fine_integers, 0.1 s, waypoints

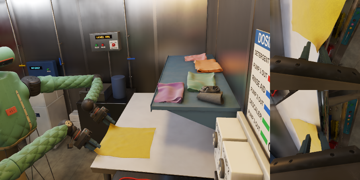R 733 -77 931, 75 13 -65, -64 -11 -76, 27. L 715 202 931, 78 0 -62, -62 0 -78, 27. Base. Camera 1284 -1011 1646, -29 89 -34, 96 28 -8
73334,-7656,93056,-18249,15317,-7094,2698,71480,20232,93073,-16811,16876,-8162,2681,0,0,0

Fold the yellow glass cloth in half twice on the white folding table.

73184,-7708,92470,-18247,15354,-7033,1998,71238,20225,92424,-16783,16878,-8138,1981,14,-22,-4
